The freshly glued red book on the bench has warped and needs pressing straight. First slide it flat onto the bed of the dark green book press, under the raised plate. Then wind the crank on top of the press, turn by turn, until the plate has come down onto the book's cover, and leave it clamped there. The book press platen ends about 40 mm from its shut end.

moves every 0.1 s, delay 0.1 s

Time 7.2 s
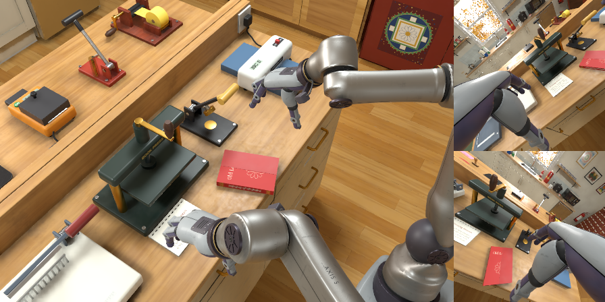C550 R531694441500600500422500562106t516488636i528615637m505616638r482616634 L491696348500600500578500437106t517512636i528385637m505384638r482384634

hold
Rt500498500i500503499m500501500
Rt500491496i501512494m500507496r500503498
Rt499482491i502521488m500517490r499508495
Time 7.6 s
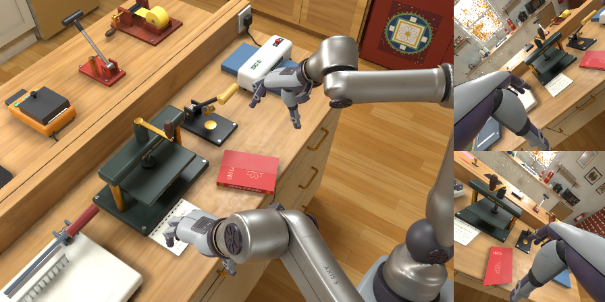C550 R531694441500600500422500562106t516487635i528615637m506616638r482616634 L491696348500600500578500437106t517512636i528385637m506384638r482384634

Rt502477485i503523483m500525483r498517489
Rt501481485i502516485m500522481r497524482
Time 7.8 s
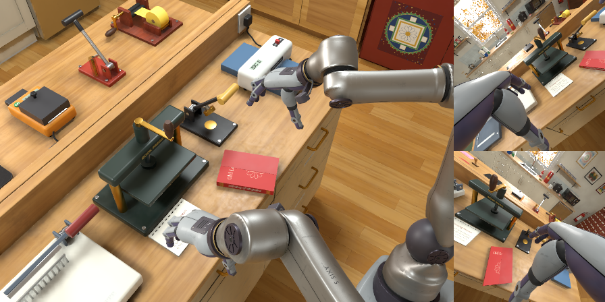C550 R531694441500600500422500562106t516479632i530626632m505623634r482619632 L491696348500600500578500437106t517512636i528385637m505384638r482384634

Rt503488489i501508491m500513487r498517486
Rt499495494i501505494m500505493
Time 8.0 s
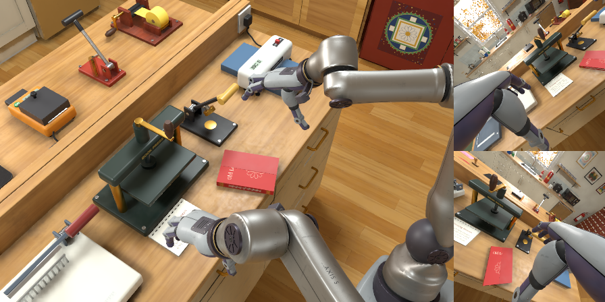C550 R531694441500600500422500562106t518464622i531640621m505640621r481633623 L491696348500600500578500437106t517512636i528385637m505384638r482384634

Rt498498497r499506494
Rt498500499i500499500m500499501r500502498
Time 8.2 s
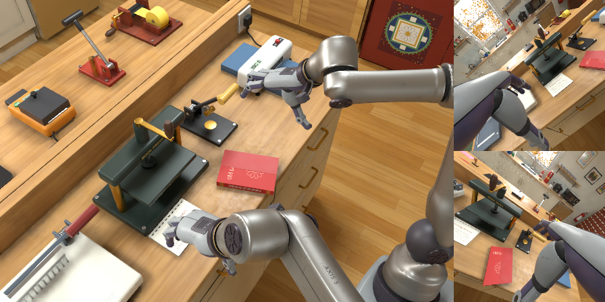C550 R531694441500600500422500562106t518460617i532643617m505645615r480641615 L491696348500600500578500437106t517512636i528385637m505384638r482384634

R500503500500497500500t500504503i499493506m500494507r501495505 L498500496
R500507501500492500500t500508508m500490510r501495505 L494500489
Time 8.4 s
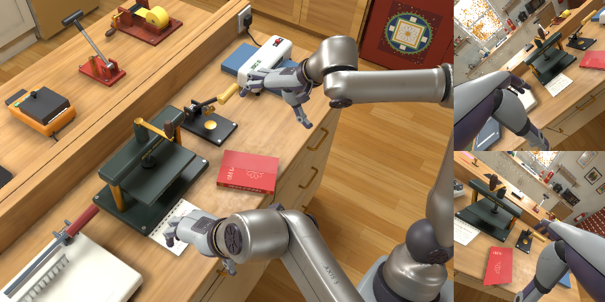C550 R531694441500600500422500562106t516459616i532644615m505645615r479644612 L491696348500600500578500437106t517512636i528385637m505384638r482384634

R500512501500488500500t500506506i499495505m500495505r501495505 L491500481
R499516501501484500500t500504504i499495505m500495504r501495504 L488500475
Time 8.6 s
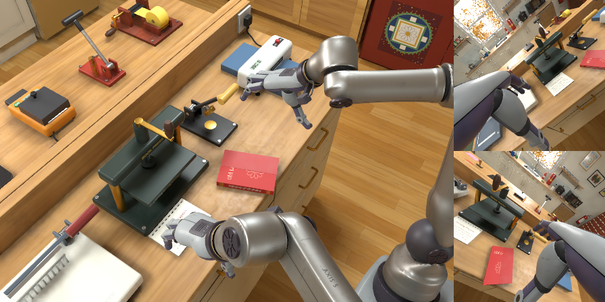C550 R531696441500600500418500558106t517463619i531639620m506640621r480639617 L490696346500600500578500437106t517512636i528385637m506384638r482384634

R499517501501482501500t500502501i500498501m500499501 L488500476
R500517501500481501500t500508504i500495502m500495502 L490500480
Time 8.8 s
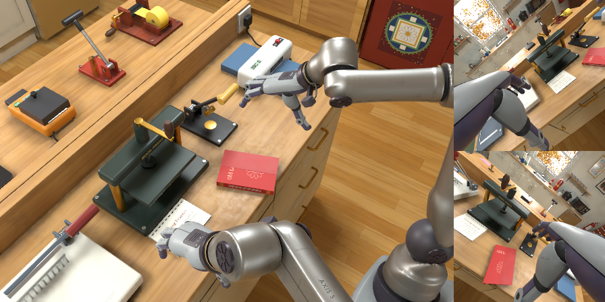C550 R530699441501600501412500548106t516466622i531636623m505637623r480637619 L487696341500600500578500437106t517512636i528385637m505384638r482384634

R500517501500481500500t500502501i500499500m500499500 L494500487
R499518501501481500500t500504502i500496503m500498501
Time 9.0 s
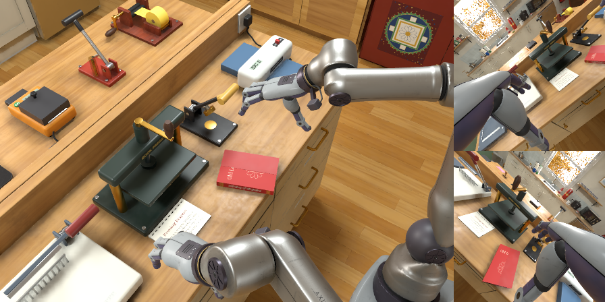C550 R531703442500600501406499534106t516468624i531634623m505635624r480635621 L485696336500600500578500437106t517512636i528385637m505384638r482384634

R500518502501481500500t500497499i500501501m500501501
R500518502500482500500t500501501i500501500m500500501
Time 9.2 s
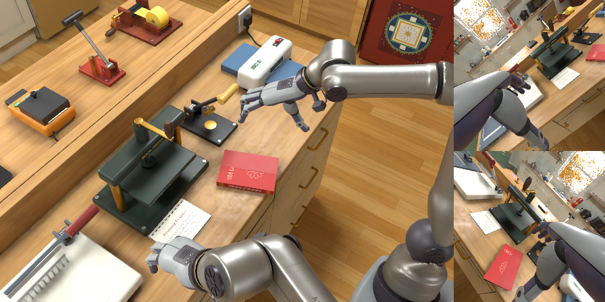C550 R530707442499600501402499520106t517470625i530633624m505634625r480635621 L485696335500600500578500437106t517512636i528385637m506384638r482384634

R499518501500482500500t500497499m500501500 L500500500
R500518501501481500500
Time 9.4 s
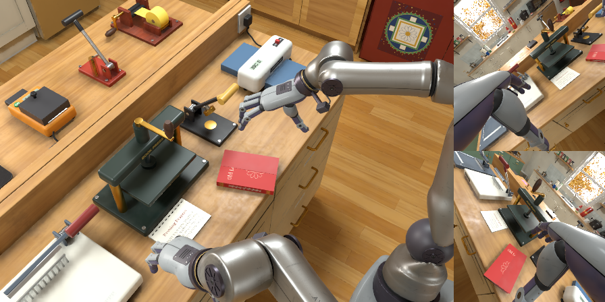C550 R530711442499600501400499507106t517470625i530633625m506635626r480635621 L485696335500600500578500437106t517512636i528385637m506384638r482384634

R500517502501481500500
R500517502500481500500
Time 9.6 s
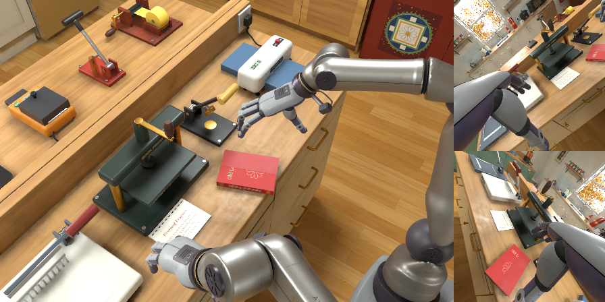C550 R530715442499600502400499492106t517469625i531634624m506635625r480635621 L485696335500600500578500437106t517512636i528385637m505384638r482384634

R499518501500481500500
R499518501501481500500
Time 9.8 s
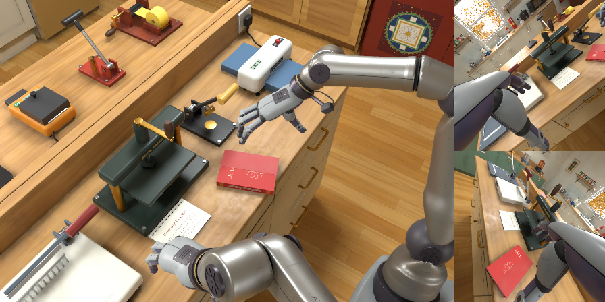C550 R530719443498600502402499478106t517468624i531634624m506635625r480635621 L485696335500600500578500437106t517512636i528385637m506384638r482384634

R500518502501481500500
R500518502500481500500
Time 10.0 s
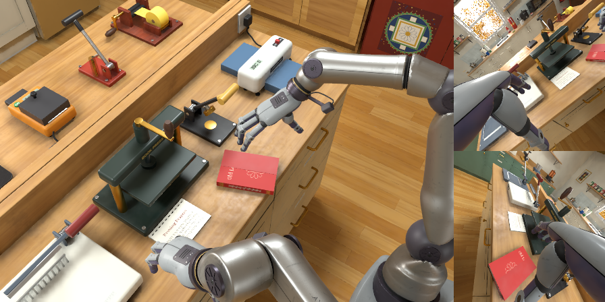C550 R530723443498600502407499464106t517468624i531634624m505635625r480635621 L485696335500600500578500437106t517512636i528385637m505384638r482384634

R500518502500482500500
R500518501500482500500
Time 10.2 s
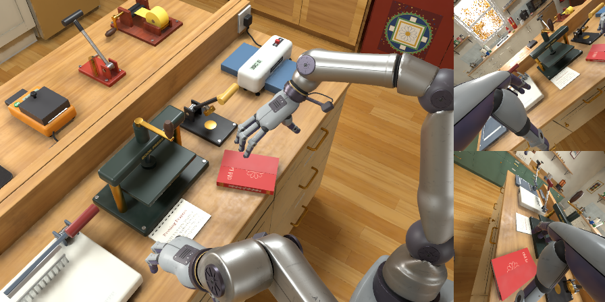C550 R530727443497600502413499450106t517468624i531634624m505635625r480635621 L485696335500600500578500437106t517512636i528385637m506384638r482384634

R499518501500481500500
R499518502501481500500
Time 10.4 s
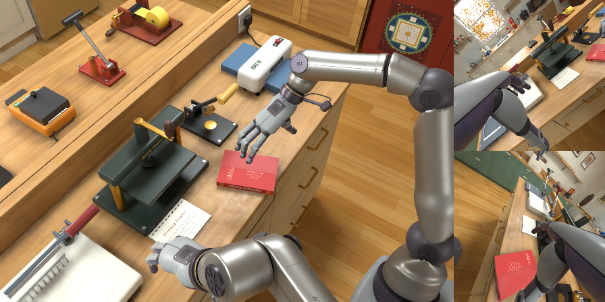C550 R530731444497600502421498439106t517468624i531634624m506635625r480635621 L485696335500600500578500437106t517512636i528385637m505384638r482384634

R500518502501482500500
R500518502500482500500
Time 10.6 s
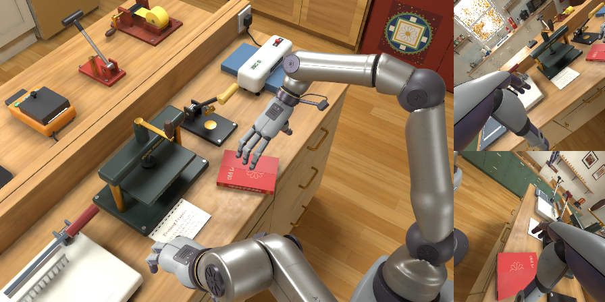C550 R530735444496600502431499428106t517468624i531634624m506635625r480635621 L485696335500600500578500437106t517512636i528385637m505384638r482384634

R499518502500482500500
R499518501501482500500
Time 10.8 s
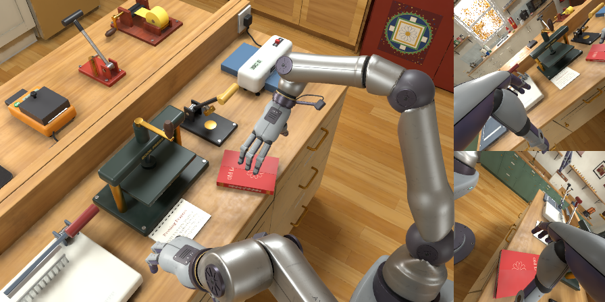C550 R530739444496600502442499419106t517468624i531634624m506635625r480635621 L485696335500600500578500437106t517512636i528385637m505384638r482384634

R500518501501481500500
R500518502501481500500
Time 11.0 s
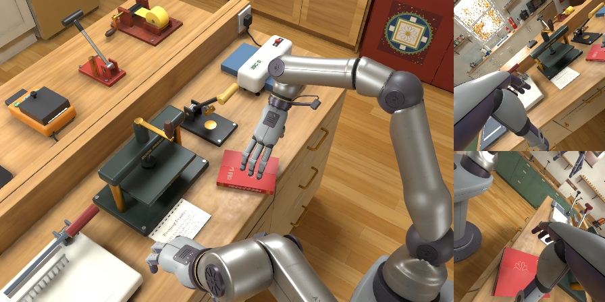C550 R529743445495600502454499411106t517468624i531634624m505635625r480635621 L485696335500600500578500437106t517512636i528385637m506384638r482384634

R499516502501484500500
R500513501500487499500
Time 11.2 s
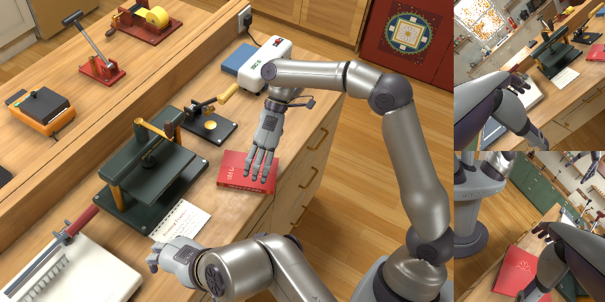C550 R529747445494600501467499405106t517468624i531634624m506635625r480635621 L485696335500600500578500437106t517512636i528385637m506384638r482384634

R500508500500491499500
hold
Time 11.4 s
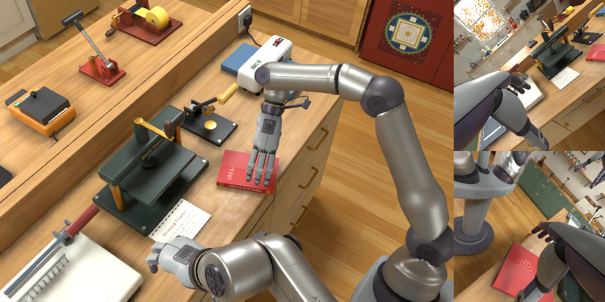C550 R529750445495600501477500403106t517468624i531634624m506635625r480635621 L485696335500600500578500437106t517512636i528385637m506384638r482384634

hold
R500501500m500499500
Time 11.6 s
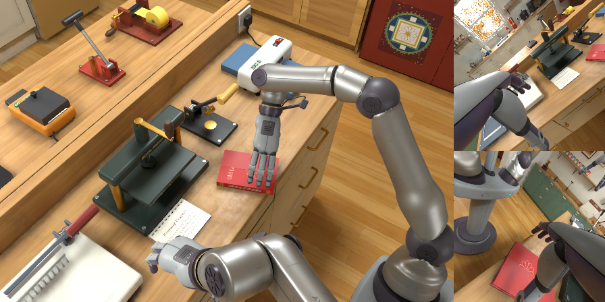C550 R529751445495600501481500402106t517468624i531634624m506635625r480635621 L485696335500600500578500437106t517512636i528385637m506384638r482384634

R499509500t500502501i500499500r500498502
R497517501t500506504i500496502m500497501r501495504
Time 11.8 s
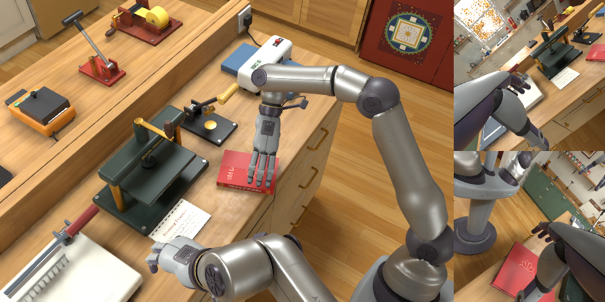C550 R529751445495600501481500402106t517468624i531634624m505635625r480635621 L485696335500600500578500437106t517512636i528385637m506384638r482384634

R497523501t500505503i499496504m500496504r500496503
R498524501i500497503r500497502
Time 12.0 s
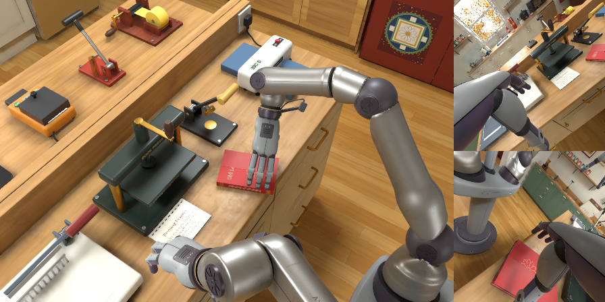C550 R529754445495600501481500402106t516470625i530632625m505634625r481632623 L485696335500600500578500437106t517512636i528385637m505384638r482384634

R499523501i500498502
R499519500t500502501i500497501m500498500
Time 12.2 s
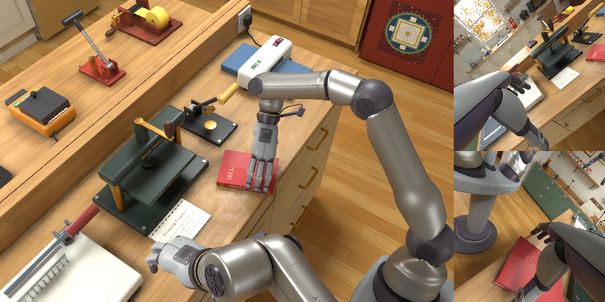C550 R528760446495600501481500402106t517473627i530630628m505631628r481630624 L485696335500600500578500437106t517512636i528385637m505384638r482384634

R500511500t500511504i500492503m500495500
Rt500499499i500501500m500499500
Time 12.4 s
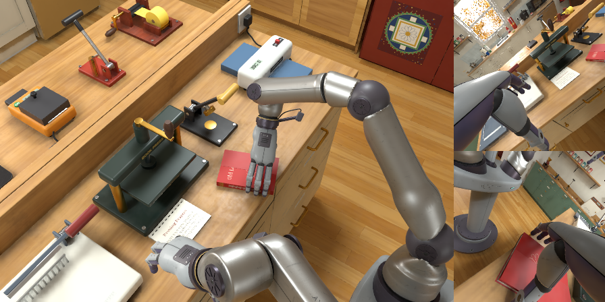C550 R528764446495600501480500402106t517474628i530629628m505630629r481630625 L485696335500600500578500437106t517512636i528385637m505384638r482384634

Ri500502499m500501500
Rt500497499i500502500m500501501r500499502
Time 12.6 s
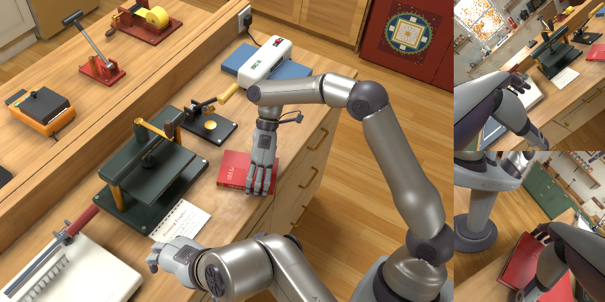C550 R528765446495600501481500402106t517479630i530625630m506627629r481630625 L485696335500600500578500437106t517512636i528385637m506384638r482384634

Rt500502502i500497503m500497503r500496503
Rt500504503r500496503
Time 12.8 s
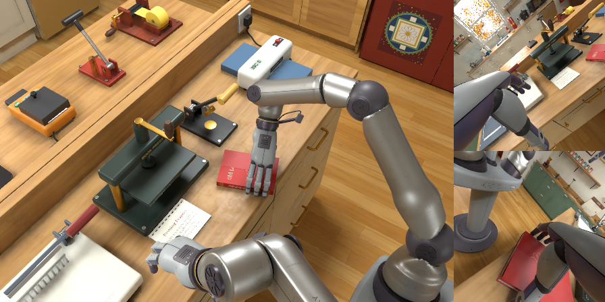C550 R528765446495600501480500402106t517475628i530628629m506629629r481629625 L485696335500600500578500437106t517512636i528385637m506384638r482384634

Rt500504502i499495503m500496503r501494504
Ri499494503m500495503
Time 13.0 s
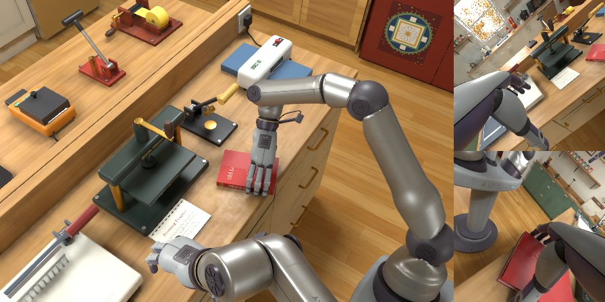C550 R528765446495600501480500402106t517477630i530626631m505626631r481626627 L485696335500600500578500437106t517512636i528385637m505384638r482384634

Rt500502501i499494503m500495503r501495503
Rt500501501i500499501m500495503r501495503
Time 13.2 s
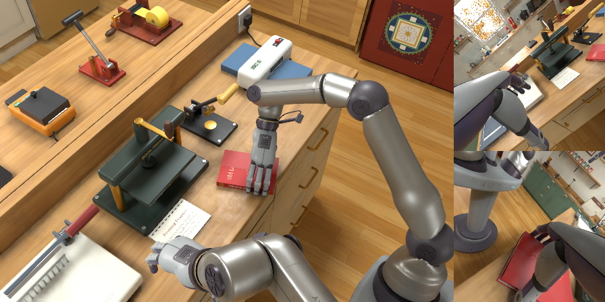C550 R528765446495600501480500402106t516479631i529623633m506624633r482623630 L485696335500600500578500437106t517512636i528385637m505384638r482384634

Rt500502502i500501500m500496503r501495503
Rt500502502i500501499m500496503r500495502
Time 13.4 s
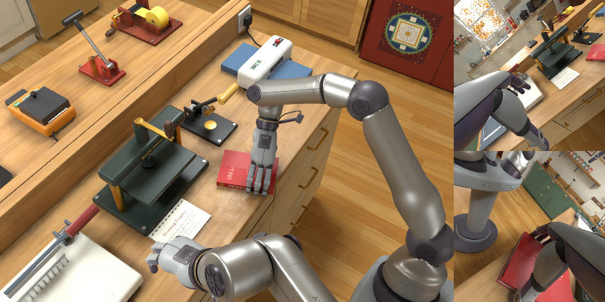C550 R528765446495600501480500402106t516480631i529621634m505620635r482620632 L485696335500600500578500437106t517512636i528385637m505384638r482384634

Rt500505503i500501499m500495502r500499500
Rt500506503m500500499r500501499
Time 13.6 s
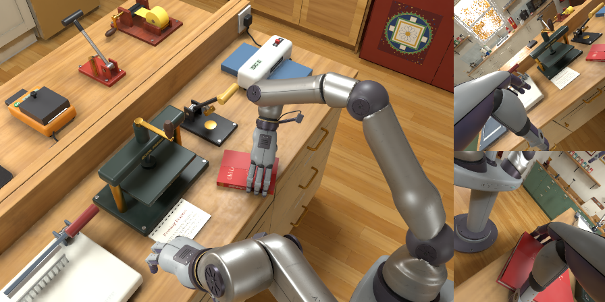C550 R528765446495600501481500402106t516481633i529622633m506619637r482618633 L485696335500600500578500437106t517512636i528385637m505384638r482384634

Rt500507501i500496501m500497500r500499500
Rt501518504i499489504m500493501r500497501
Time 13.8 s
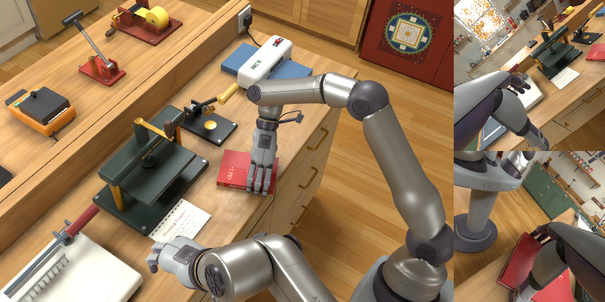C550 R528765446495600501481500402106t516482633i529623633m505618637r482619632 L485696335500600500578500437106t517512636i528385637m506384638r482384634

Rt501529504i499483505m500487502r500494502
Rt500531504i499483505m500486502r500493502
